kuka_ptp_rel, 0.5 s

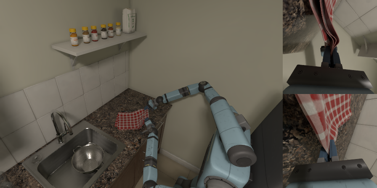R joints 98 53 -122 89 -100 19 -75, 737 -374 998, 65 32 -69, 58 38 72, 5. L joints 43 -5 -63 78 -13 -28 -12, 643 -239 1006, 72 -69 -12, 41 27 87, 4. Torso joints 350. Camera 200 655 1921, 42 -72 -54, -84 -53 6

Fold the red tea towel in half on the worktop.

R: PTP_REL {A1 -0.18, A2 0.23, A3 -0.26, A4 0.22, A5 -1.40, A6 -0.05, A7 0.92}
R: GRIP(0.0)
L: PTP_REL {A1 -0.54, A2 -0.35, A3 0.22, A4 -0.28, A5 -0.17, A6 0.15, A7 -0.06}
L: GRIP(0.0)
